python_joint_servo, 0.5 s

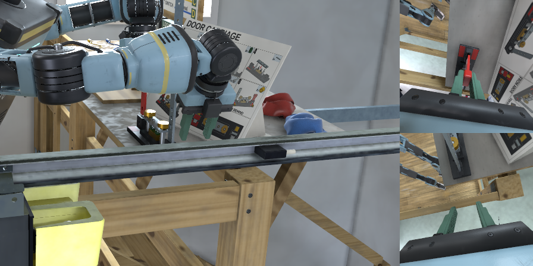R joints 125 32 -90 64 -63 95 -84, 594 -197 108, -18 33 -93, 88 48 0, 45. L joints 129 38 -85 118 100 -82 20, 438 87 126, 13 -23 -96, 87 48 0, 15. Torso joints 409. Base. Camera 674 -1553 555, -5 95 -31, 99 8 8
right.servo_j([2.179, 0.557, -1.569, 1.112, -1.107, 1.665, -1.470])
right.gripper.move(0.045)
left.servo_j([2.259, 0.655, -1.476, 2.051, 1.745, -1.438, 0.356])
left.gripper.move(0.015)
torso.move(0.409)
base.move(0.000, 0.000, 0.000)

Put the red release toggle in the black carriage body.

left.servo_j([2.257, 0.651, -1.477, 2.053, 1.743, -1.437, 0.361])
left.gripper.move(0.000)
